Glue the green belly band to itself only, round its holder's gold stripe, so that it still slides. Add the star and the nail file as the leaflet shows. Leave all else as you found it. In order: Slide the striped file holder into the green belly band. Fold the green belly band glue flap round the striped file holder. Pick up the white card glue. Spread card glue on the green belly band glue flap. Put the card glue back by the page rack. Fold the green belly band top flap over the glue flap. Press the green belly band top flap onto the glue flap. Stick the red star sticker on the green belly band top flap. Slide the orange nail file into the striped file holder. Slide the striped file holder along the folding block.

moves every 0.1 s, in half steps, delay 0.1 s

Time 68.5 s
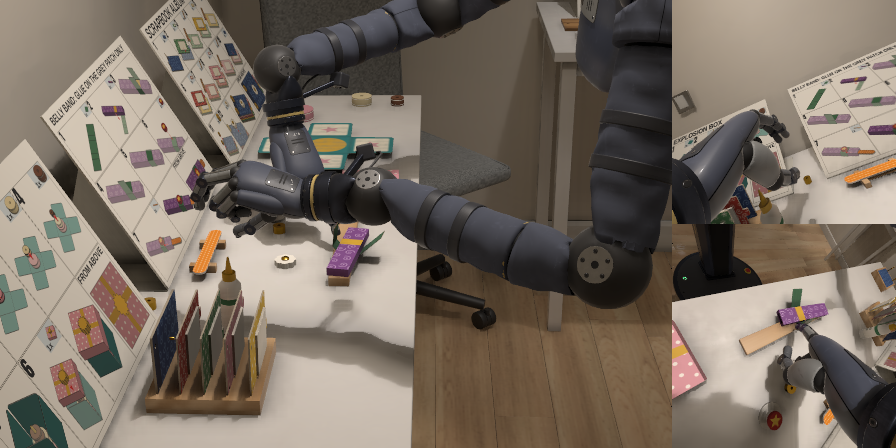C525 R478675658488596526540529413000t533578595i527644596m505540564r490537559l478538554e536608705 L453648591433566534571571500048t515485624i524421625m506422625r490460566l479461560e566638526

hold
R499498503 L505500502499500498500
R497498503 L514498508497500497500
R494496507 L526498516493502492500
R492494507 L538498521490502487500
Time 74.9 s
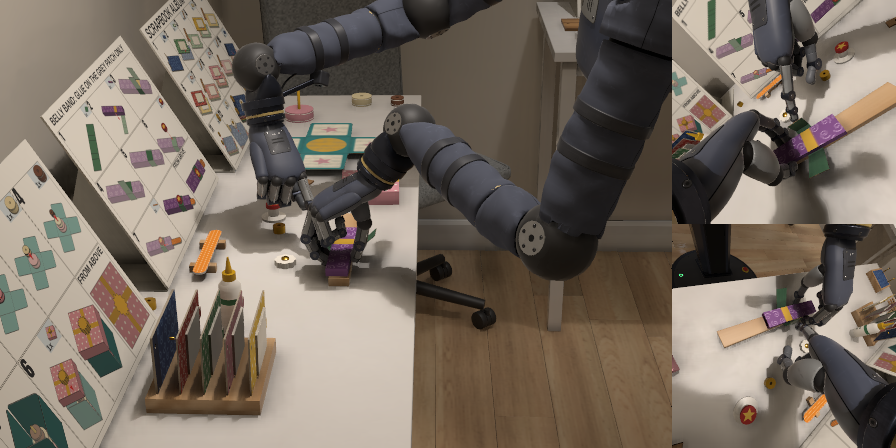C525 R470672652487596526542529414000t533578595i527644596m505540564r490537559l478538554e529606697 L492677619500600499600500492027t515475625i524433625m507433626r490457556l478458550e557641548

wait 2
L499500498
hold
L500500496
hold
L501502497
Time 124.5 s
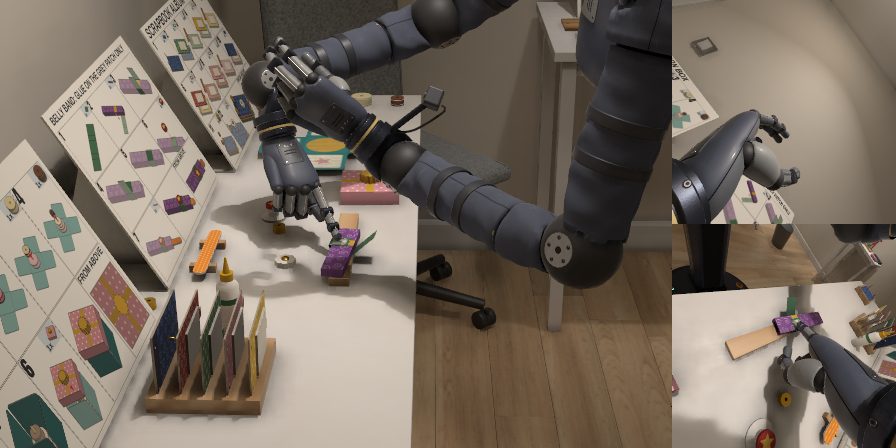C525 R477679652494599512545514412001t533578595i528648592m505540564r490537559l478538554e534611699 L482604632460462583565552555049t515485625i523422625m506421626r490460566l478461559e565643545

L559538569440540506500e512498465
L549558554436530501500e512498465
L537572535435520498500e511496468
L524580516436510495500e511494468
L507584497439498492500
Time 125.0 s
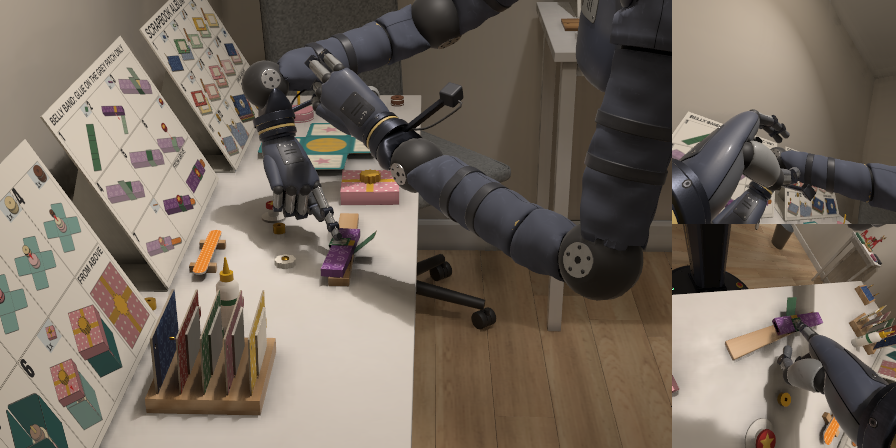C525 R477679652494599512545514411001t533578595i528648592m505540564r490537559l478538554e534611699 L495622645483516597573568502049t515485625i523422625m506421626r490460566l478461559e568642537

L493580477442488490500
L485570461447482491500e509496473
L477560447452476493500e506494472
L471548438459470495500e508494477
L472536434466468496500e510496481
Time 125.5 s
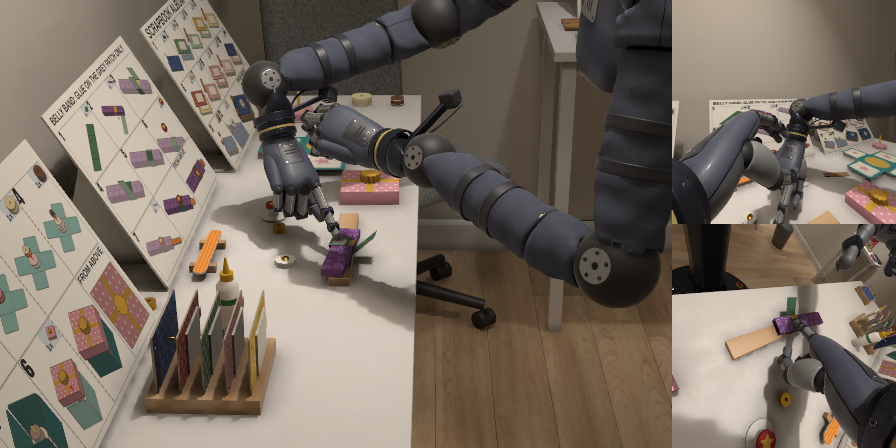C525 R477679652494599512545514412001t533578595i528648592m505540564r490537559l478538554e534611699 L490642633469559575580558486049t515485625i523422625m506421626r490460566l478461559e571641530

L471524432471466498500e509496484
L474514435475468501500e508496486
L477506440479472502500e506496489
L481502447486474501500e505498491
L486498458491478504500e504500494
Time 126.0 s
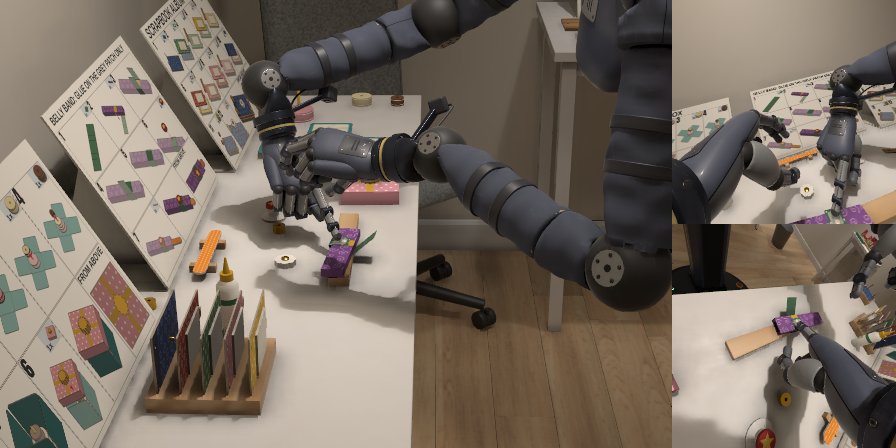C525 R477679652494599512545514412001t533578595i528648592m505540564r490537559l478538554e534611699 L482646615452572549582557498049t515485625i523422625m506421626r490460566l478461559e573640526

L492498469493484503500e502500495
L495498481494490502500
L497498493
hold
L500500500
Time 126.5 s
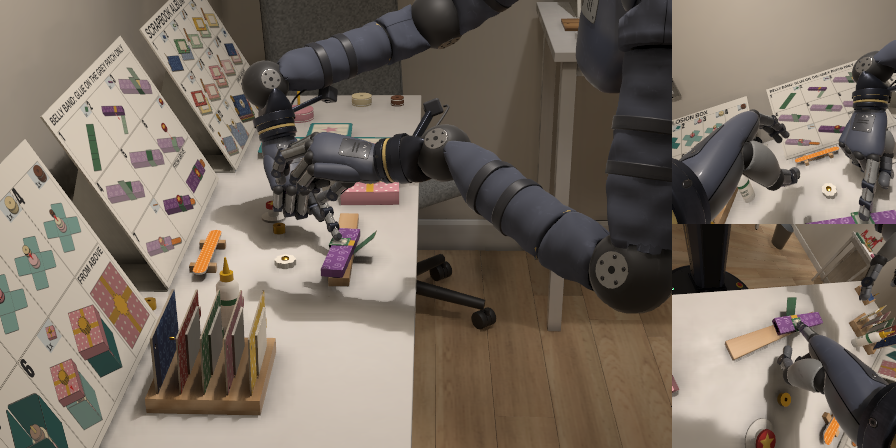C525 R477679652494599512545514412001t533578595i528648592m505540564r490537559l478538554e534611699 L481646610447573542581558502049t515485625i523422625m506421626r490460566l478461559e574640526

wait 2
Lt500501500i500498501m500501499
Lt499507501i498491502m499513493
Lt500517501i495482501m499529476
Lt500523499i494478498m500532459
Lt501519497i494484496m501519463
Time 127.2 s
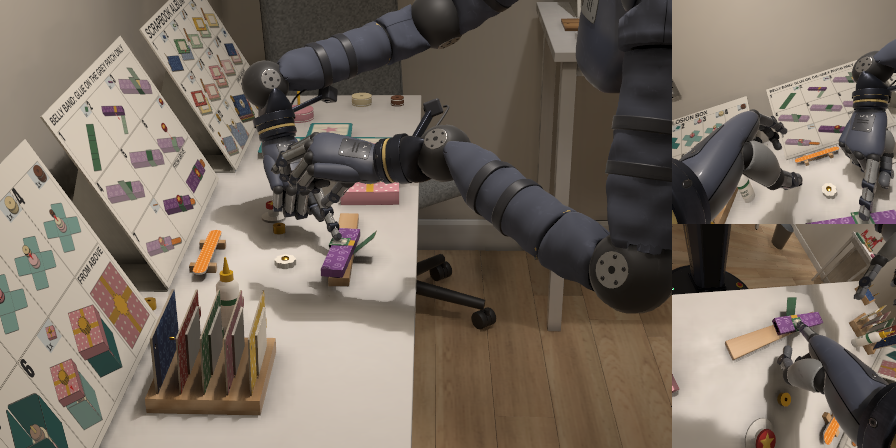C525 R477679652494599512545514412001t533578595i528648592m505540564r490537559l478538554e534611699 L481646610447573542581558502060t515502626i519402626m505451600r490460566l478461559e574640526

Lm501506478
Lt500504499m501502492
Lm500500495
Lm500499496
hold
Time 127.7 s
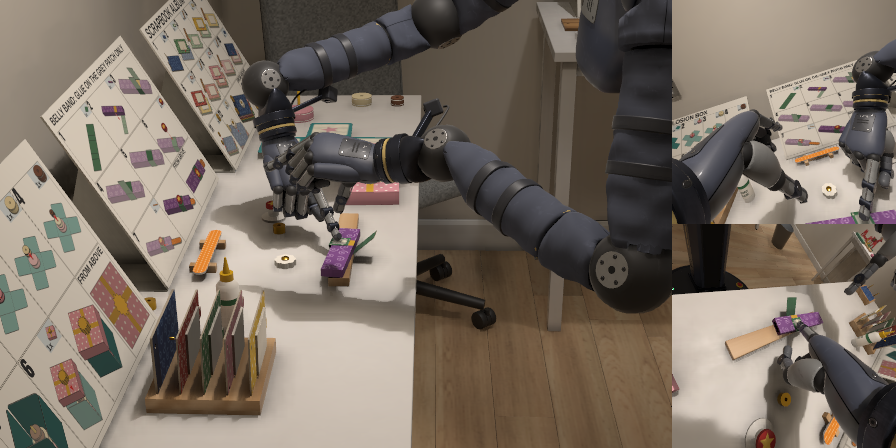C525 R477679652494599512545514412001t533578595i528648592m505540564r490537559l478538554e534611699 L481646610447573542581558502070t515512623i515399625m506456575r490460566l478461559e574640526

Lm500500499
L504500500t500492501i500507500
L510500503499500498500t500489501i500511500
L522504506499500496500t500485501i500511500
L534508510496498495500t500487500i500511500
L547514516495498493500t500487500i500512500
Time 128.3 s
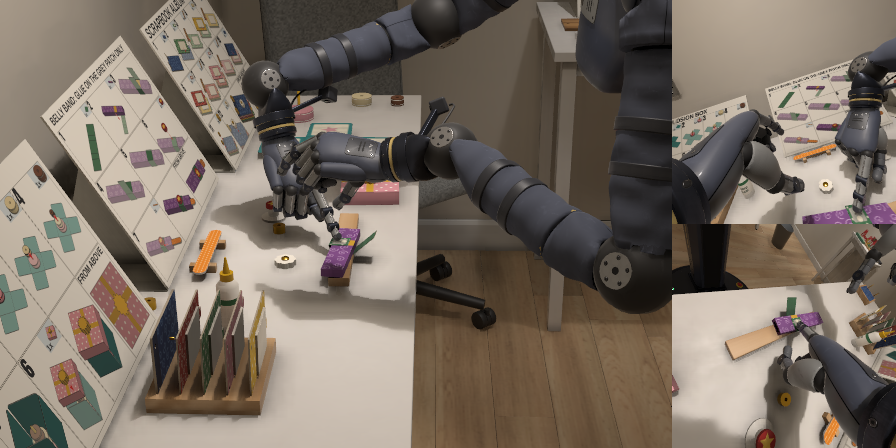C525 R477679652494599512545514412001t533578595i528648592m505540564r490537559l478538554e534611699 L485647611448575541583556502047t515496624i515412626m506456574r490460566l478461559e576641527

L554518522494498491500t500487500i500511500
L554526524492498490500t500488500i500511500e527508519
L549530526491498488500t500490500i500511500
L542532524491498488500t500491500i500505500
L537534524492498490500t500501500i500502500
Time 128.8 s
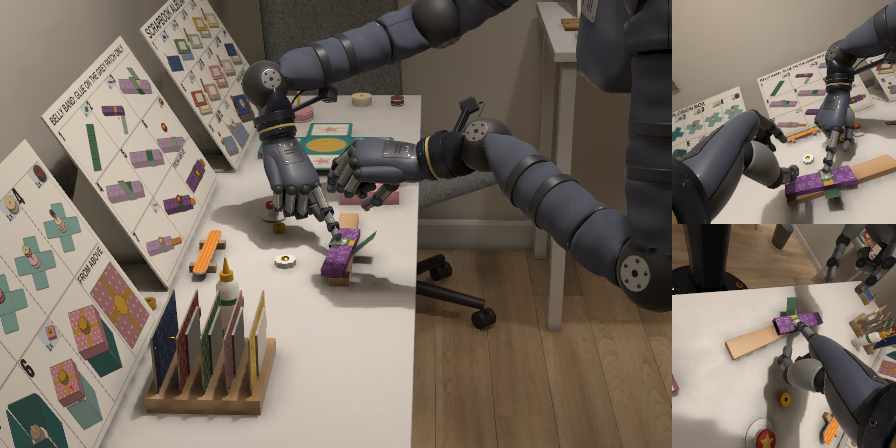C525 R477679652494599512545514412001t533578595i528648592m505540564r490537559l478538554e534611699 L499654617455582535588548500021t515479624i516429626m506457574r490460566l478461559e584643532

L531534524492498490500t500497499i500507499m500500499r500500499l501500499
L524536523491498488500t500500499i500501500m500500501r501500500l501500500
L517540521492498490500t500495499i500504499m500500499r500500499
L513542521494498490500t500498500i500498500m500500501r500500501
L506540521496498491500i500503499m500499500r499500500e495504521
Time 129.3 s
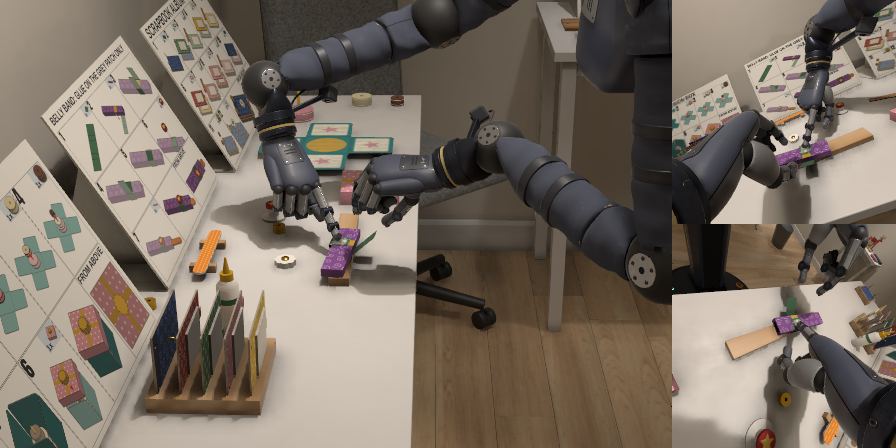C525 R477679652494599512545514412001t533578595i528648592m505540564r490537559l478538554e534611699 L505665623462588528592540498016t515476624i516433625m506457574r490460566l479461559e588645540

L498538516498500494500t500496500i500506499m500500498r500500498l500500499
L494528511499500496500t501491499i501511498m500500497r500500497l500500497
L494518507t500502501i500497501m500500501r500500501l500500501
L497510503t499504501r500500502
L498502501t499505501i499492501l500500502
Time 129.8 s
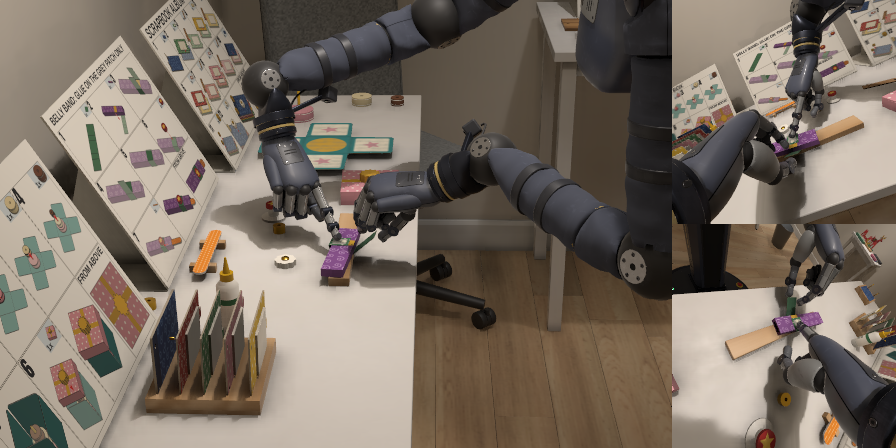C525 R477679652494599512545514412001t533578595i528648592m505540564r490537559l478538554e534611699 L504672626465590527593537498014t515474624i516434625m506456574r490460566l479461559e586645543

hold
hold
hold
L500502500
R502502499 L497504499
L496504500
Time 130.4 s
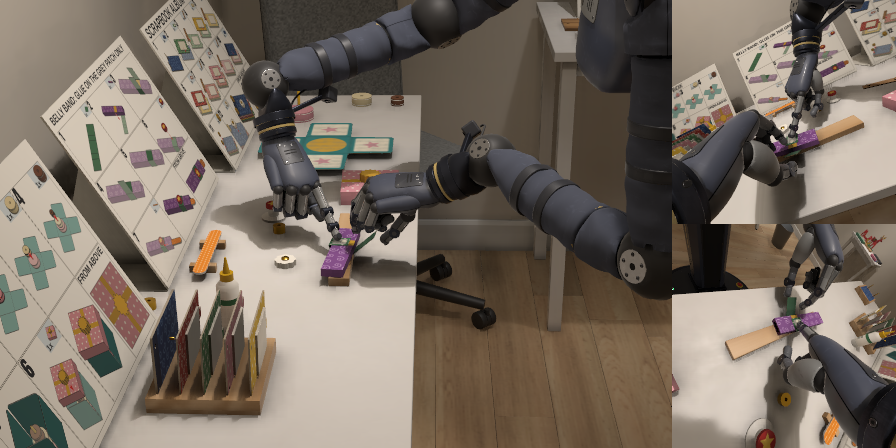C525 R477679652494599512545514412001t533578595i528648592m505540564r490537559l478538554e534611699 L504672626465590527593537498017t515476625i515431625m506456574r490460566l479461560e586645543

L494504500
Ri499500500 L490502502500502500500
L488500503
L488498503
L490496502501500497500
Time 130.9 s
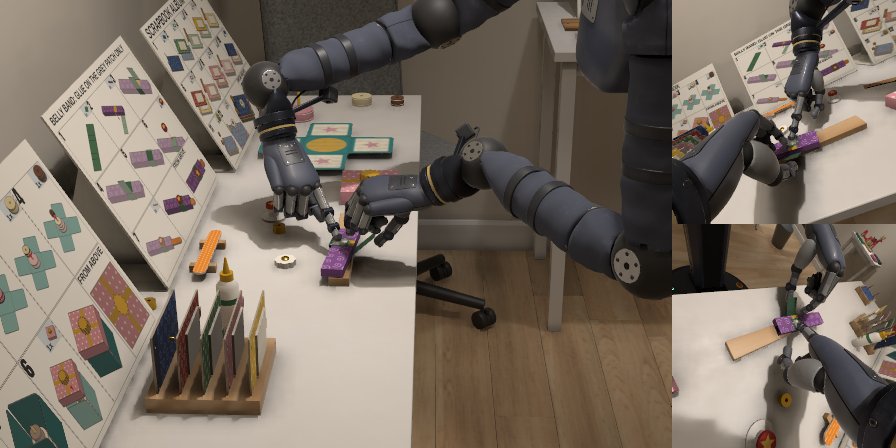C525 R477679652494599512545513412001t533578595i527648591m505540564r490537559l478538554e534611699 L501672626465590527593537497017t515476625i515431625m506456574r490460566l479461560e584645544

L490494502500500494500
Ri501500501 L488490503499500492500
L486490503499500492500
Ri501500500 L488494503498500490500
L487496501498500490500
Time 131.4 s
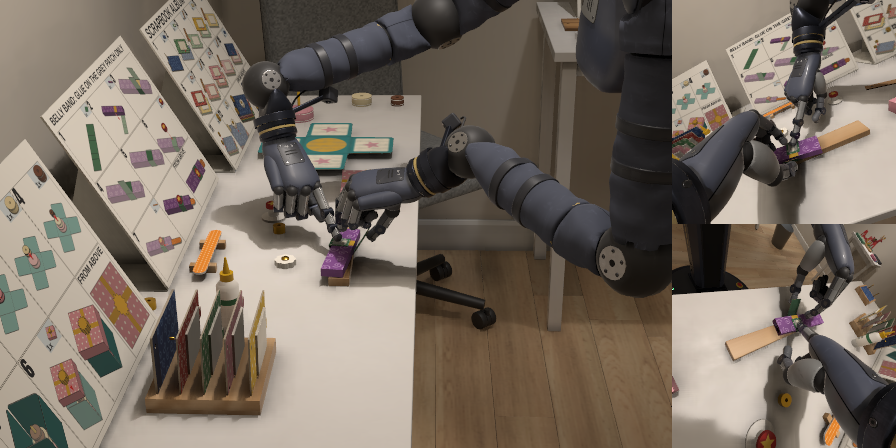C525 R477679652494599512545513411001t533578595i527647592m505540564r490537559l478538554e534611699 L498671627472592526595530497017t515476625i515431625m506456574r490460566l479461560e579645546

L486496501500500489500
L486496501499500486500
L486498503498500484500
Ri499500500 L484500504498502484500
L484500502498502484500e462494508
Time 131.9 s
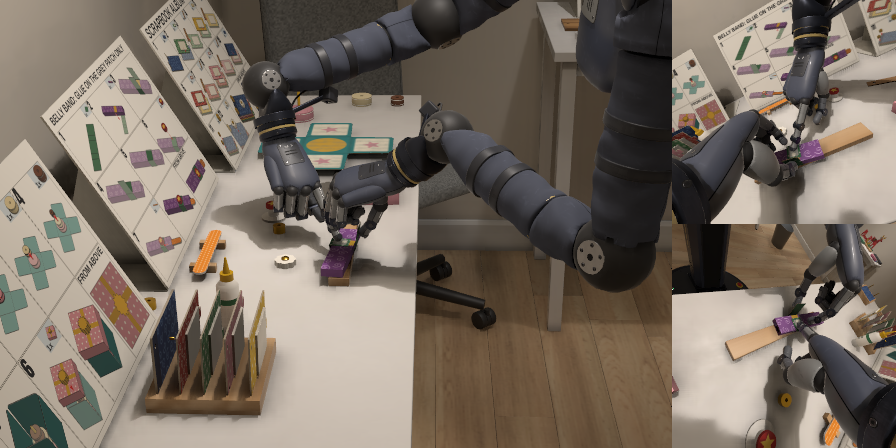C525 R477679652494599512545514411001t533578595i527648591m505540564r490537559l478538554e534611699 L495670627484596525598517496017t515476625i515431625m506456574r490460566l479461560e572645549

L484500502499500481500e451490502
L486502501498500479500e445486498
L487502501498500479500e456488502
Ri501500499 L487502501501500480500e466490507
R500500500 L490504502500500478500e461488505
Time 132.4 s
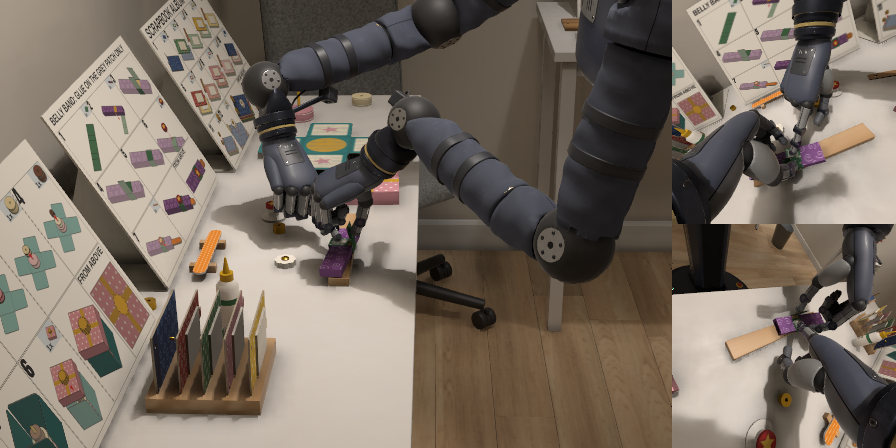C525 R477679652494599512545513411001t533578595i527648592m505540564r490537559l478538554e534611699 L492671628502597524600499496017t515476625i515431625m506456574r490460566l479461560e561642550

L492504501500500478500e454484499
Ri501501499 L489504500498500479500e462486502
Ri501501499 L491506499500500478500e472490511
L494506500500498478500
Ri500500499 L494504500501498480500
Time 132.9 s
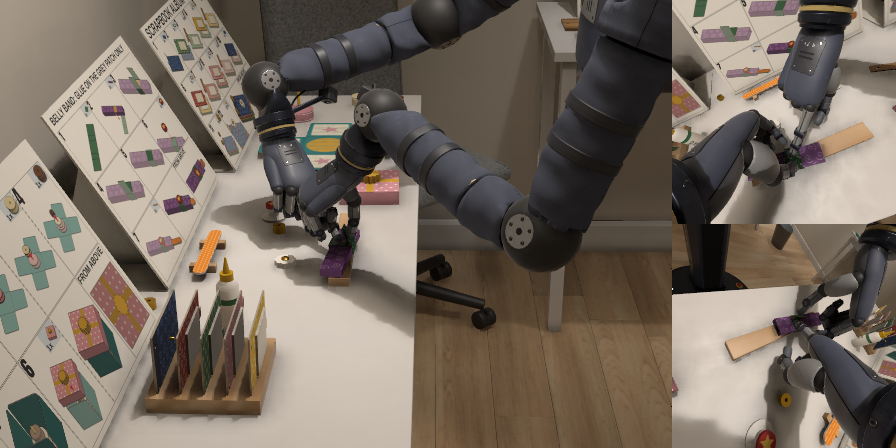C525 R477679652494599512545513411001t533578595i528648591m505540564r490537559l478538554e534611699 L490672628522595524598478497017t515476625i515431625m506456574r490460566l479461560e552639552

L494504500501498480500
L494506500500498478500
Ri500501499 L494506500503498480500
Ri499501499 L496506500503498480500
L497506499502498482500
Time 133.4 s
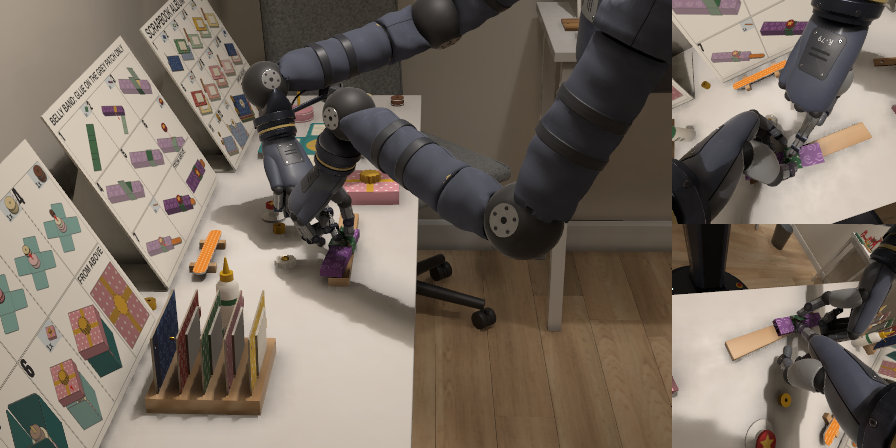C525 R477679652494599512545513411001t533578595i527647592m505540564r490537559l478538554e534611699 L490674628539588526592460498017t515476625i515431625m506456574r490460566l479461560e547637556

Ri500501499 L497504499499498487500
L500502500499500492500
L500500500500500494500
Ri501500499
hold
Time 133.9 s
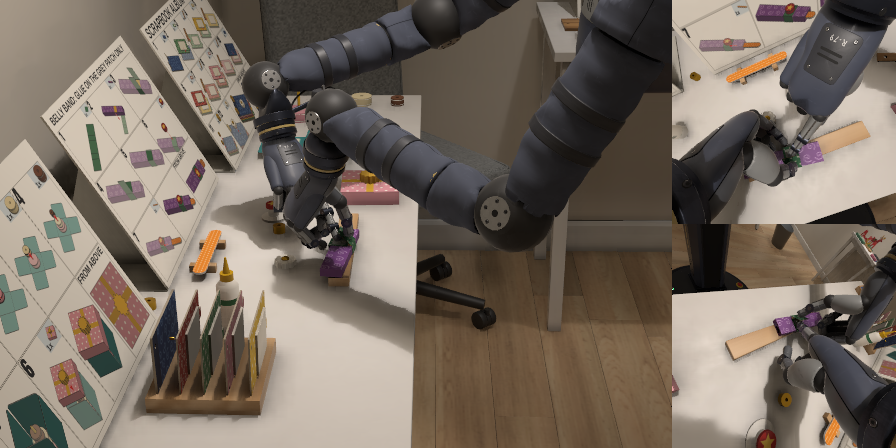C525 R477679652494599512545513411001t533578595i527648592m505540564r490537559l478538554e534611699 L490674628546585527588453499017t515476625i515431625m506456574r490460566l479461560e545636558

L500500500
Ri501501499
Lt500498500i499502500
R499498503i500501499 Lt500494499i500503500m500500499r500500499l500500499
R498496505i500501499 Lm500500497r500500497l500500497
R496494506 Lt500494499i500503499m500500497
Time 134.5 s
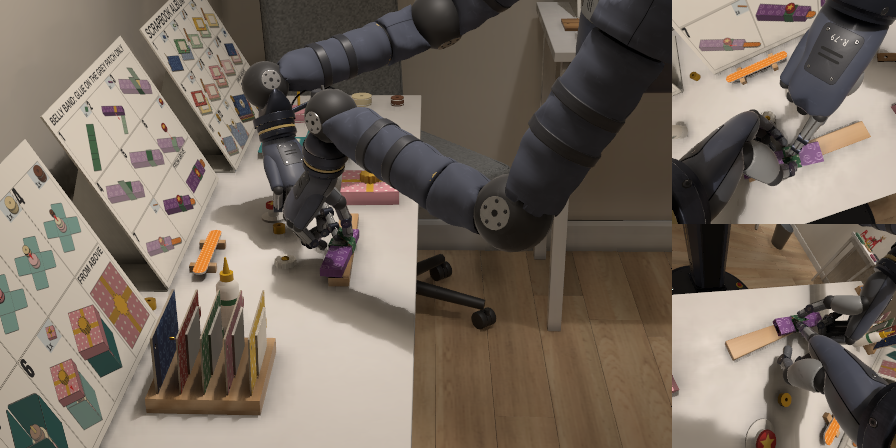C525 R477679652494599512545513411001t533578595i528648592m505540564r490537559l478538554e534611699 L490674628546585527588453499013t515473624i515433625m506456574r490460566l478461559e545636558

R494494507 L500502500t500501500i499500500m500500501r500500501l500500501
R493492509i500501499
R494490511 L503504501t500503501i500499501
R492490514
R491488516i500499501 L501500502
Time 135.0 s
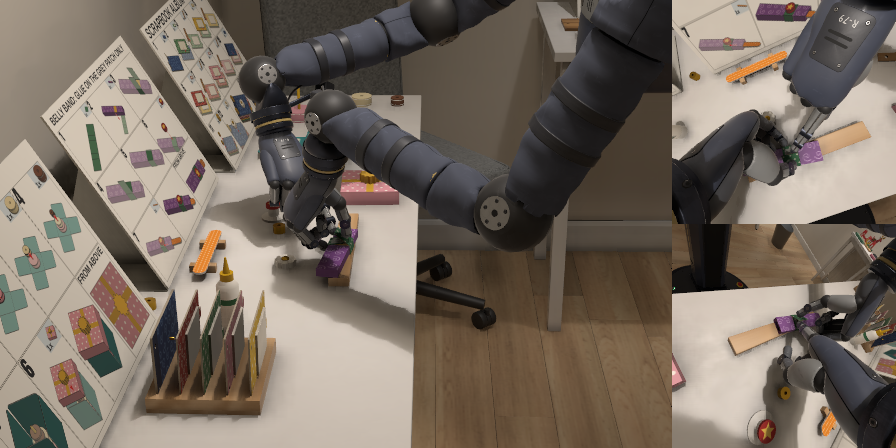C525 R475677655494599512545514411001t533578595i527648591m505540564r490537559l478538554e533610700 L490675628546585527588453499014t515474625i515433626m506456574r490460566l478461559e546636558

R489486517i500499502
R489486517i500498502 Lt500499500
R492488512i500498502
R495492509i500498502
R497496503 Lt500499499
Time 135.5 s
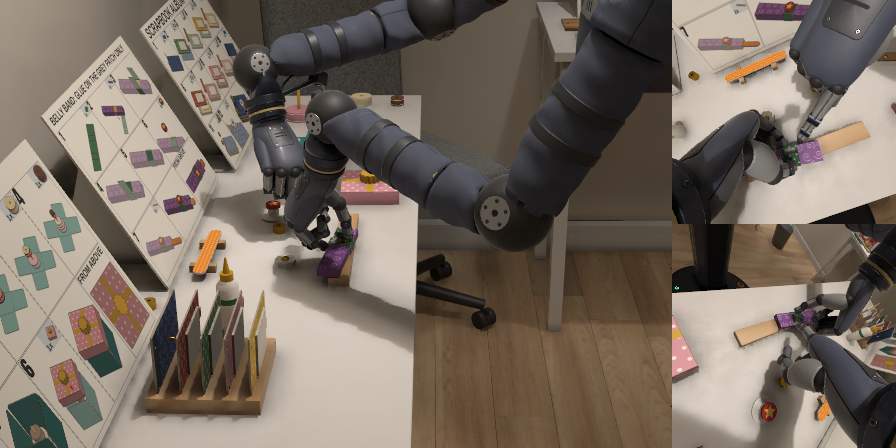C525 R473674659494599512545514412000t533578595i527645594m505540564r490537559l478538554e532608701 L490675628546585527588453499014t515474625i515433626m506456574r490460566l478461559e545636558

R499498503
Ri500499501
hold
Lt500498500i500502499
Ri500499501 L501500502501500504500t500496500i500506499m500500499r500500499l501500499
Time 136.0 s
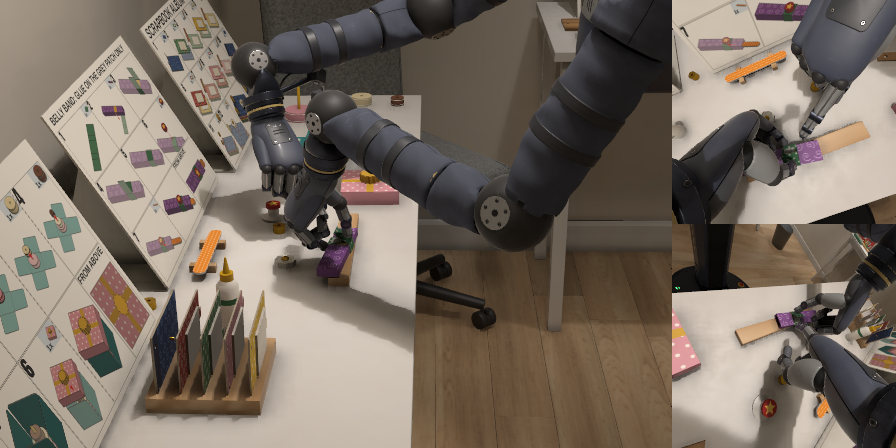C525 R472673659494599512545514412000t533578595i527644595m505540564r490537559l478538554e532608701 L490675628546585527588453499014t515474624i515433626m506456574r490460566l478461559e545636558

L501500502502500506500t500496499m500500497r500500497l501500498
L502502499500500506500l501500497
Ri500499501 L503502497500500506500t500497499i500503499m500500497r500500497
L504500499503500507500m500500498r500499498l500499498
L503500501503500507500m500500498r500499498
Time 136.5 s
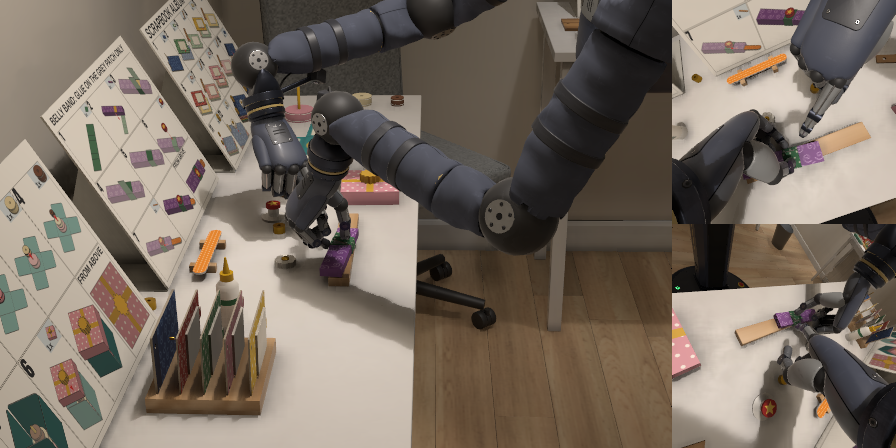C525 R472673659494599512545514412000t533578595i527643597m505540564r490537559l478538554e532608701 L490675628541587528591458498007t515470623i516439625m507456570r490460563l479460556e548637556

Ri500499501
hold
hold
Ri500499501 L500502500t500501501i500499501
Li500498501m500500501
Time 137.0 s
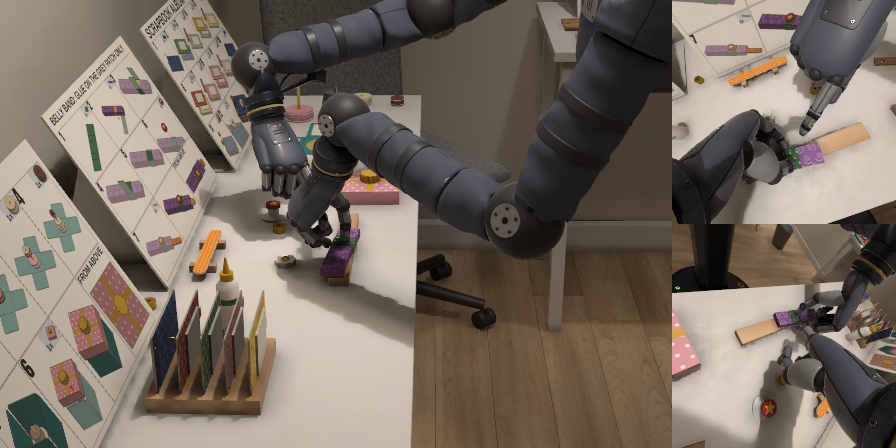C525 R472673659494599512545514412000t533578595i527642598m505540564r490537559l478538554e532608701 L490675629539588528592460498006t515469623i516439624m507456569r490459561l479460555e548637556

L500504500i500499501r500500501l500501501
Ri500499501 Li500498500m500500502
L500504500t500502500i499497500m500501504r500501505l500501504
L500504500r500501503l501501503
Ri500499501 Lm499500502r500500502l500500502
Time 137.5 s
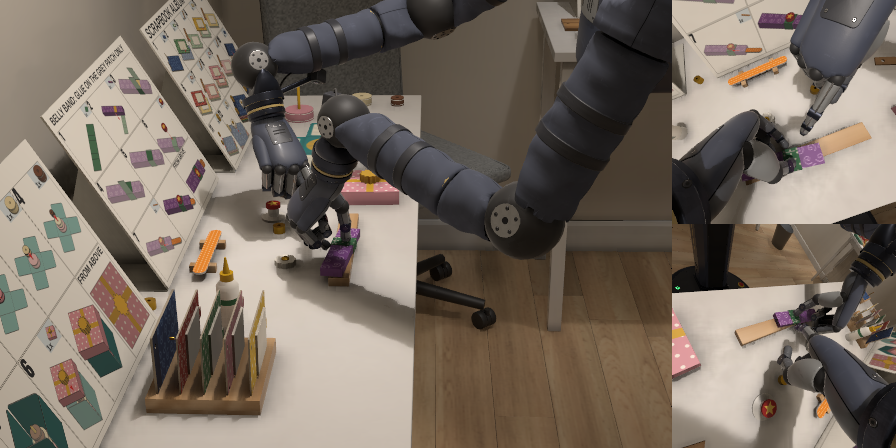C525 R472673659494599512545514412000t533578595i527641599m505540564r490537559l478538554e532608701 L490676629539588529592460498010t515472624i515436625m507457572r490460564l478461558e548637556

Lm499499501r500500501l500500501
hold
Lm500500501
hold
Lt500499500
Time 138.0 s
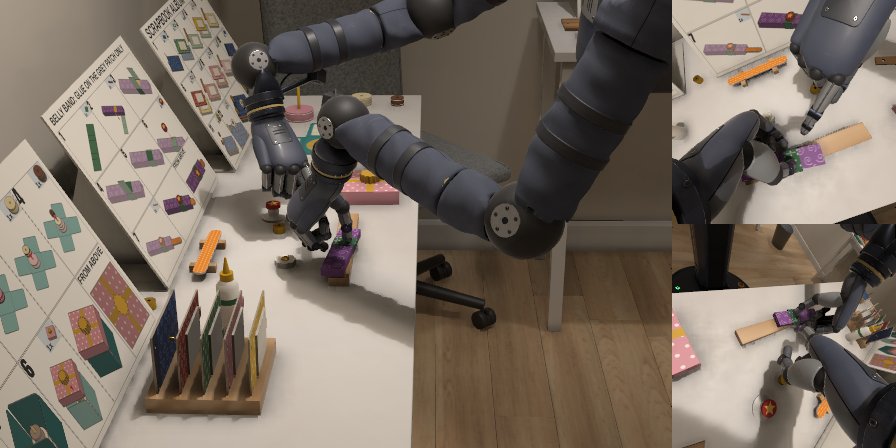C525 R472673659494599512545514412000t533578595i527640600m505540564r490537559l478538554e532608701 L490676629539588528592460498012t515473624i515435625m506457574r490460566l478461560e548637556

R498498501500504500500
R497496503500506500500 L500504500t501498500
R497490508497510499500
R494486513496516500500e505492517 L498504501t501497500
R490484519495524498500e506492521 L498506501
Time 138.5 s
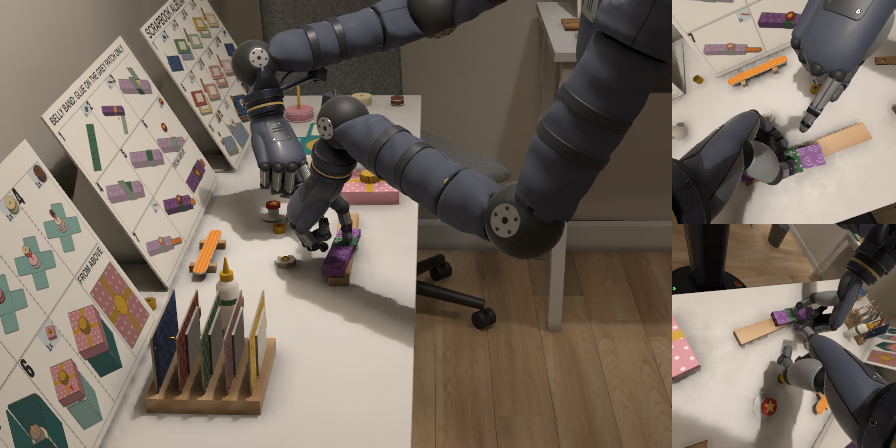C525 R472672660495599511539512409000t533578595i527640600m505540564r490537559l478538554e533607703 L490676629539587529592460498012t515473625i515435625m506457574r490460566l478461560e548637556

R487480520495530498500 Lt500496500
R487482520493530498500 Lt501495500
R485486521493530498500 L503506501t501494499
R485490521491532499500
R485492521491530499500 Lt501494499
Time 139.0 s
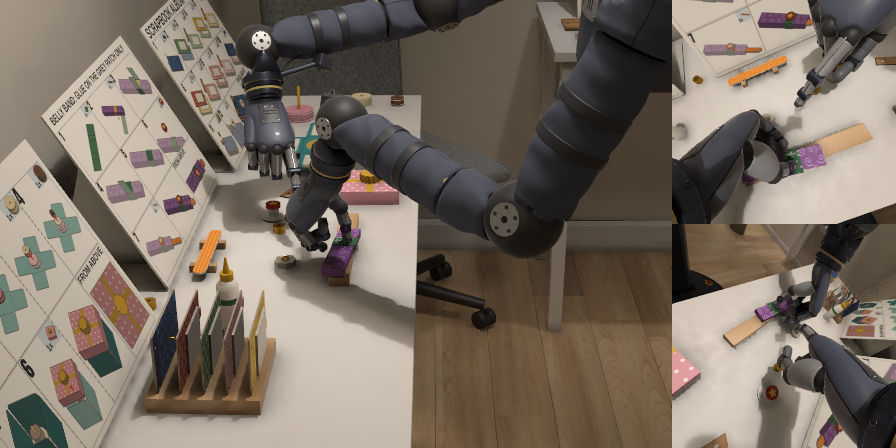C525 R468667665499600506513506401000t533578595i527640600m505540564r490537559l478538554e536607708 L489676629539587529591460498013t515474625i515435625m506457574r490460566l478461560e548637556

R485496517491526499500 Lt501493499
R488498513494522500500
R493500509496514500500
R493500505498508501500 Lt501493498
Lt501493498
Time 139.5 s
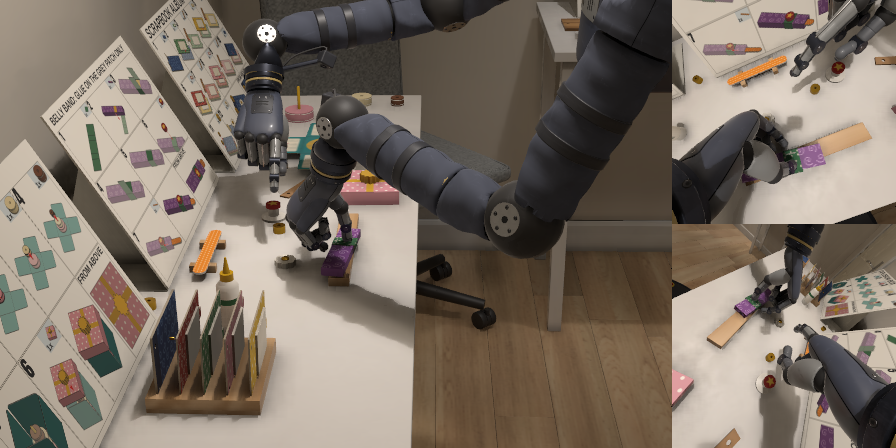C525 R466666669500600500493500400000t533578595i527640600m505540564r490537559l478538554e539608711 L490676629539587529591460498012t515473625i515435625m506457574r490460566l478461560e548637556

R498500501 Lt501493498
hold
Lt500495499
Ri500500501
Rt500495506i499496504m500499503
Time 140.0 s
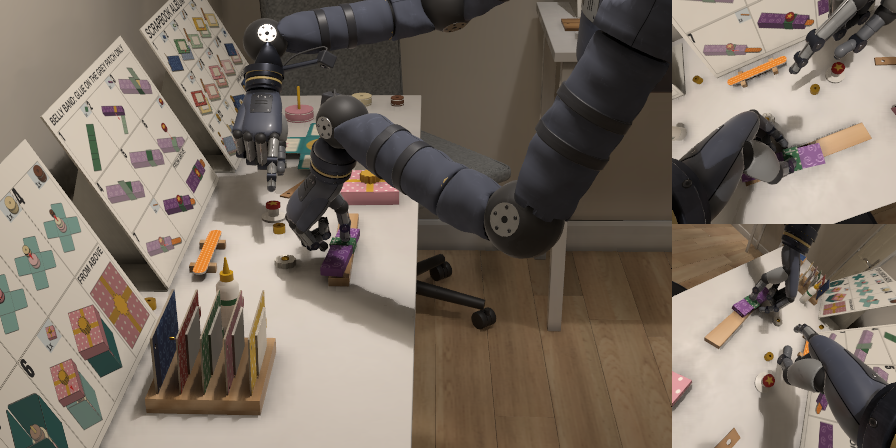C525 R465666669500600500492500400000t533578595i527640600m505540564r490537559l478538554e539608711 L489676629539587529591460498010t515470624i515435625m506457574r490460566l478461560e548637556

Rt497473523i498486513m500498519r500501501
Rt491444531i498478518m500523551r500500502l501500502
Rt487429522i498473518m500555555r500501505l501501503 Lt500496499
Rt486437506i499481511m501564537l501500502
Rt490462496i499488505m501540511l501500502
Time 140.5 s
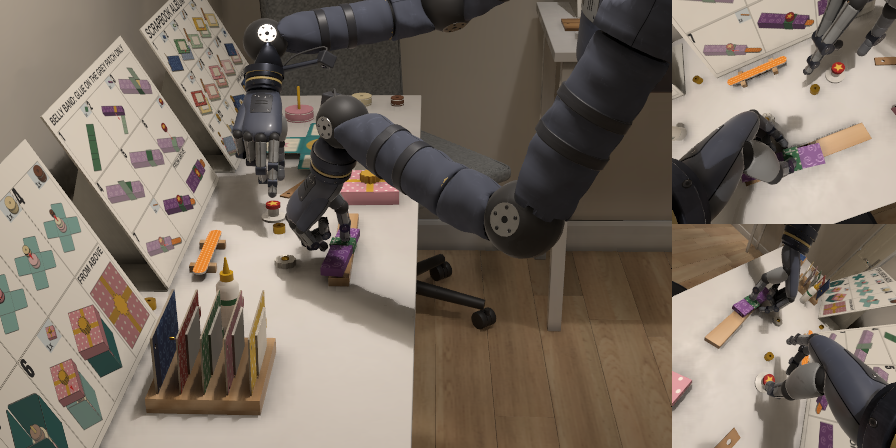C525 R465666669500600500492500400078t520505627i524611622m505587625r490538563l479538557e539608711 L489676629539587529591460498010t516471624i515435625m506457574r490460566l478461560e548637556

Rt495482496i500495502m501520500r500501501 Lt499496500
Rr500501501
Rr500501501l500501501 Lt499497500
Rr500501501
Rt500503501i500494501m500497500r500501502l500501501
R500502500t500512502i500484502m500488500
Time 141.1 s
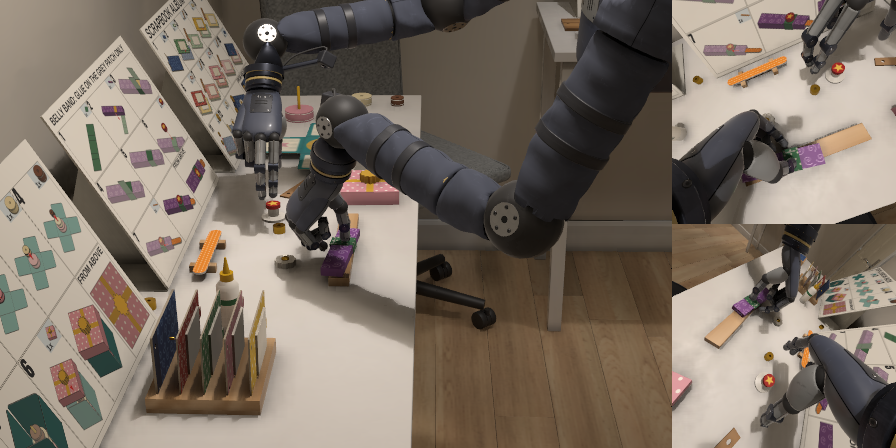C525 R465666669500600500492500400096t515488623i524605624m506606625r490540565l479539559e539608711 L489676629539587529591460498010t515471625i515435625m506457574r490460566l478461560e548637556

R500504500i500485501
R498506501t500512500i500488500m500489500
R498508501t499509500i500490500m500488500 Lt499498499
R497510499t499509500i500489500m500488500
R500512500t500511500i500489500m500488500
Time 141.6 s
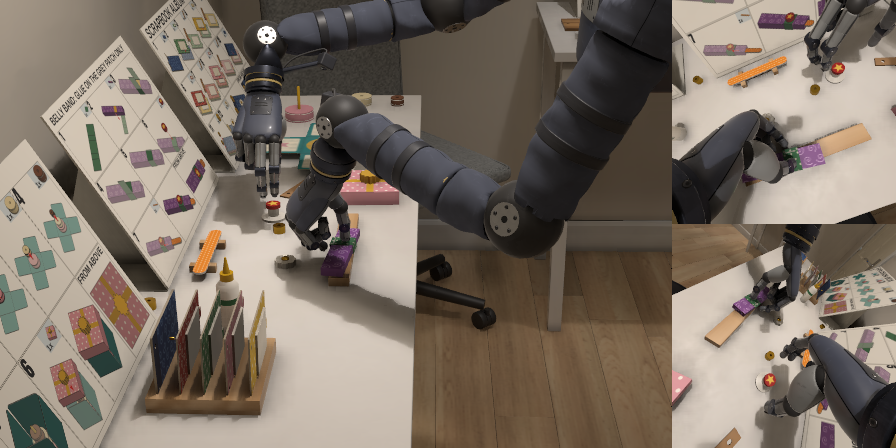C525 R465667669500600500492500400066t515505625i524584626m506588626r490540566l479539559e539608710 L489676629539587529591460498010t515471624i515435625m506457574r490460566l478461560e548637556

R500514500t500509500i500495500m500488500
R500514500t500509500i500496500m500495500
R500514500t500498500
R500514500t500503499i500495499m500498499r500500499l500500499
R498514501t500502500i500499500m500497500r500501500l501500500
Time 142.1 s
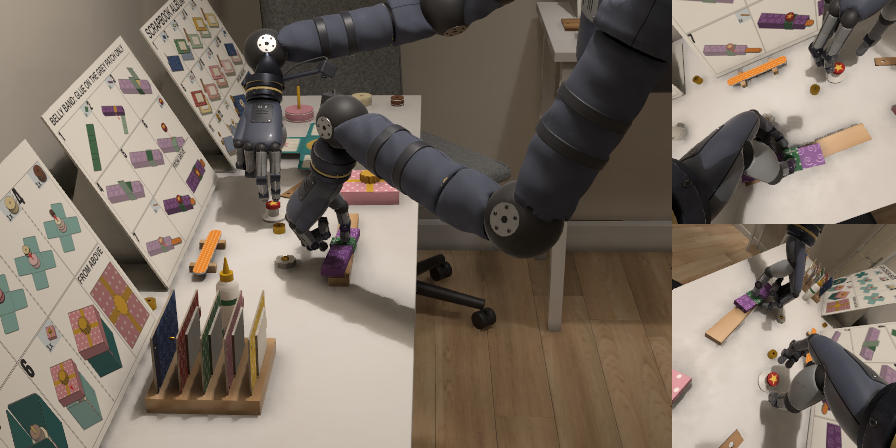C525 R465671669500600500492500400046t515514625i524574626m506577626r490540566l479539559e539609709 L489676629539587529591460498010t515471624i515435625m506457574r490460566l478461560e548637556

R498512501t500505500r500501500 Lt498498500
R500510500t500503500i499500500m500499500r499500500
R500510500i500501500r500499500
Rt500501500
R499504498t500501500i500501500
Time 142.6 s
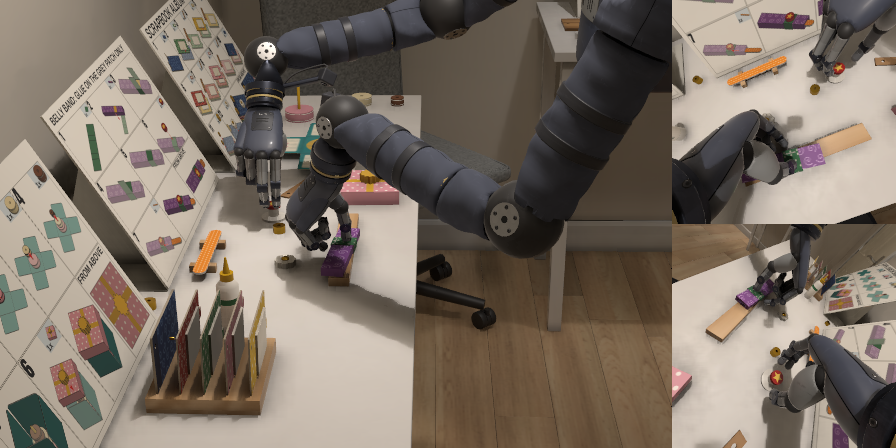C525 R465674669500600500492500400039t515519625i523574625m506573625r490540566l479539559e539610708 L489676629539587529591460498012t515473625i515435625m506457574r490460566l478461560e548637556

hold
Lt499495499
hold
Lt499494499
Rt500503500i500497500m500498500 Lt500494499
R498504501t500504500i500498500r500501499
R499506503t500502500i500498500r500501500 Lt500493499
hold
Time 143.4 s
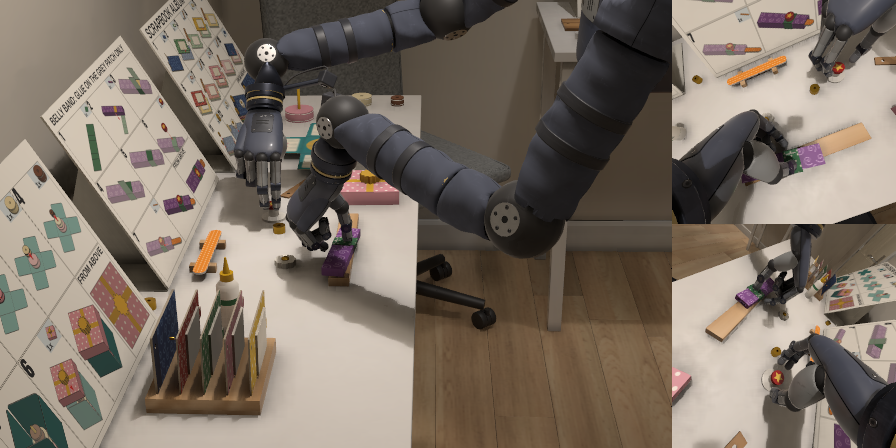C525 R465675669500600500492500400034t515523625i523572625m506572625r490540566l479539559e539610708 L490676629539587529591460498012t515473625i515435625m506457574r490460566l478461560e548637556

R498504501
R498506501 Lt500493498
R498506501
Lt500493498
L499508498
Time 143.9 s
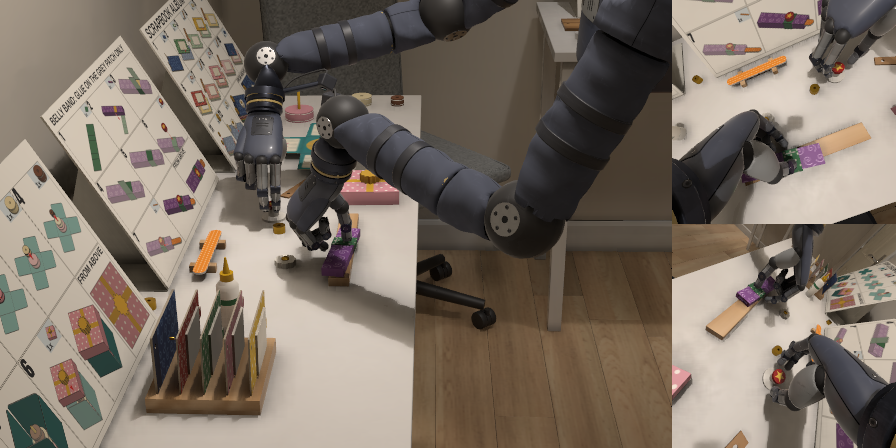C525 R465676669500600500492500400034t515522625i523572625m506572625r490541566l479539559e538610707 L490676629539587529591460498010t515471624i515435625m506457574r490460566l478461560e548637556

hold
hold
Rt500505500i500495500m500495500
hold
Rt500505500i500495500m500495500 Lt499496499
Rt500505500i500495500m500495500
